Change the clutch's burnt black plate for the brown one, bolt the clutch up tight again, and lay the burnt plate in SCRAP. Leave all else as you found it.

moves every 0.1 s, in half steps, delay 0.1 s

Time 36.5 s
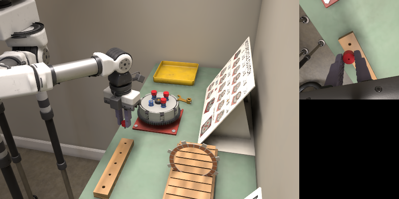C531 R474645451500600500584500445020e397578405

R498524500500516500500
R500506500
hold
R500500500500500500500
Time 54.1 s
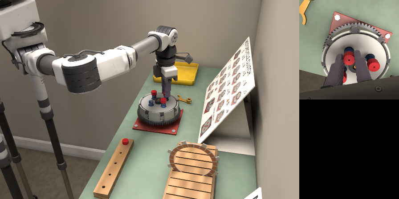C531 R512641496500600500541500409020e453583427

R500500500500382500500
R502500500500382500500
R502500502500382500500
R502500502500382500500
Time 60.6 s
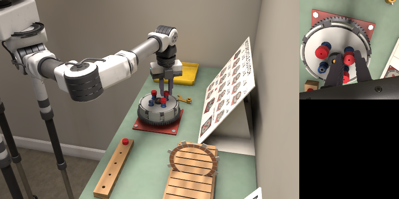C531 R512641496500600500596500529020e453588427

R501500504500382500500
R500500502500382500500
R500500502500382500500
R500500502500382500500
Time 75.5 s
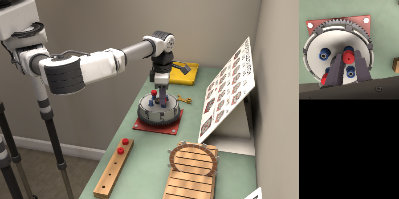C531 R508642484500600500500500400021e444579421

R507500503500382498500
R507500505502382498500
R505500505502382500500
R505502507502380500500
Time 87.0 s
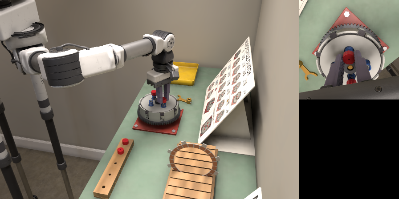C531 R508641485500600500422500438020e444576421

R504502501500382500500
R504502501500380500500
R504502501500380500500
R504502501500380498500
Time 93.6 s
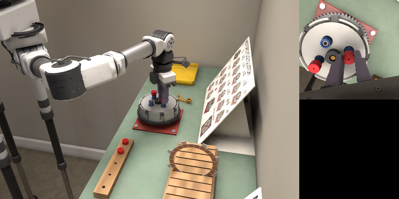C531 R508641484500600500553500415020e444583420

R503502504500382500500
R501500504500380500500
R501500506500380500500
R501500506500382500500
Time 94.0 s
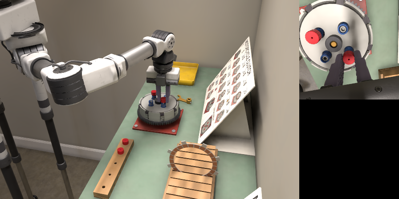C531 R509641484500600500599500488020e445586420

R501500506500382500500
R499500504500380500500
R499500504500380500500
R499500504500382500500
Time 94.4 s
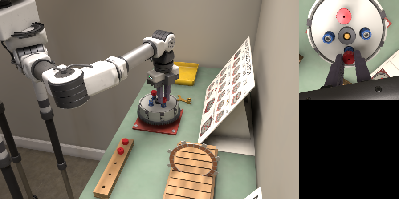C531 R509641484500600500572500570020e445589420

R499500504500382500500e504518501
R499502504500380500500
R496502503500386500515
R496502503500418500514
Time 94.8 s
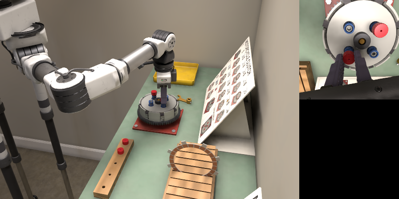C531 R509641484500600500491500600020e446592420

R498500502500452500500
R500500502500478500500
R500500500500502500500
R500500500500548500500
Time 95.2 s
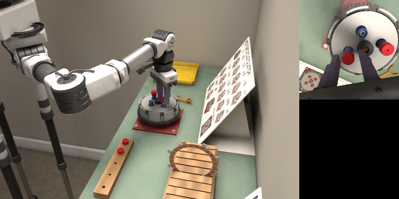C531 R508641485500600500450500587034e446593420

R500498500500594500500
R500498500500614500500
R500500500500618500500e498494498
R500500500500618500500
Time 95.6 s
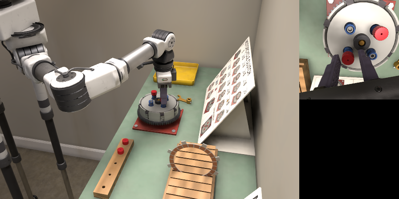C531 R509641485500600500506500600034e446591420

R500500500500618500500
R500502500500618500500
R500502500502618500500
R500500500502618500500
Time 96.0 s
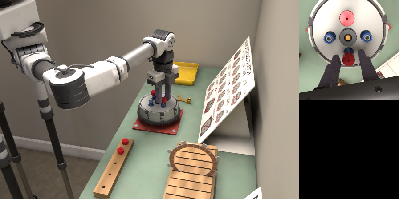C531 R509641485500600500582500558034e445589420

R500500500500618500500
R500500500500618500500e500490502
R500498500500618500500
R500498500500618500500
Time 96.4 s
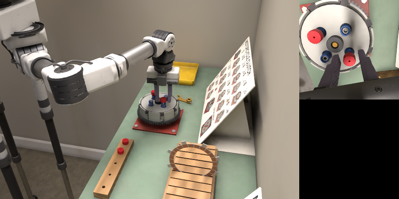C531 R509641485500600500596500472034e445586420

R500500500500618500500
R500502500500618500500
R502500498500618500500
R502500500502618500500e498486502
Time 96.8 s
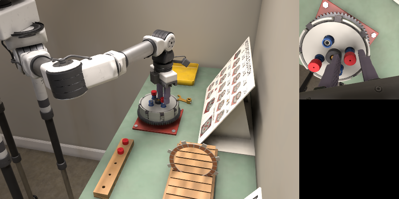C531 R508641485500600500539500408034e445582421

R500500500500618500500
R500500500500616500500
R500498500500616500500
R500498500500618500500e496482503
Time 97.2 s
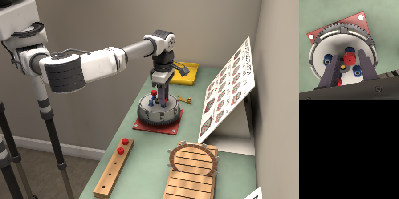C531 R509641485500600500453500412034e444578421

R500500500500618500500
R498500500500618500500
R500500500500612500466
R500500500500582500500
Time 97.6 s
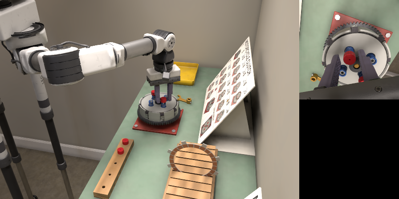C531 R509641485500600500404500471034e443573422

R500500502500548500500
R500500502500522500500
hold
hold
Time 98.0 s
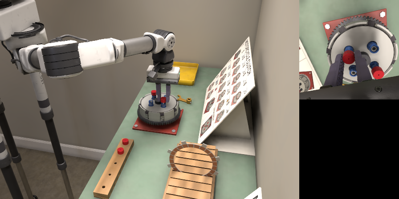C531 R508641485500600500403500524021e443570424

hold
hold
R500500500500450500500
R500500500500400500500
R500500500500384500500e502532490
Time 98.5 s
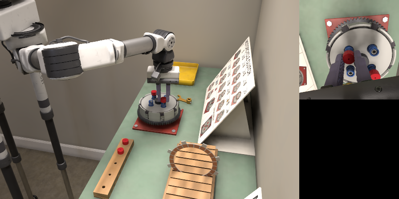C531 R508641485500600500400500499020e443570423

R502500500500382500500
R502500500500382500500
R502500502500382500500
R504500501500382500500
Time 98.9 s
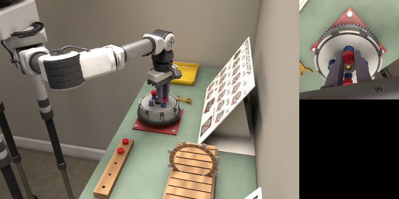C531 R508641485500600500438500422020e444576422

R504500501500382500500
R504500501500382498500
R504500501500382498500
R503500504500382500500e504524497
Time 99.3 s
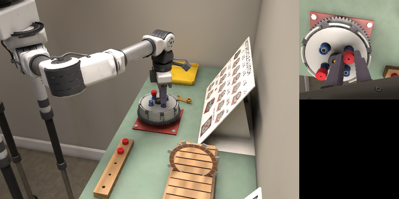C531 R508641484500600500522500402020e444581421

R503500504500382500500
R503500504500382498500
R503500506502382498500
R503500506502380500500
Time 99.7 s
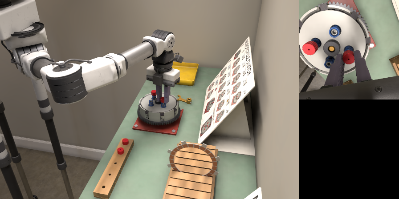C531 R508641484500600500590500456020e444585420

R501500506500380500500
R501500506500382500500
R501502506502382500500
R499502506502382500500
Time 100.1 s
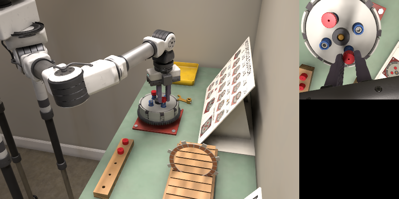C531 R509641484500600500591500542020e445587420

R499502506500382500500e504520501
R499502504500382500500
R499502504500382502500
R497500505500382502500
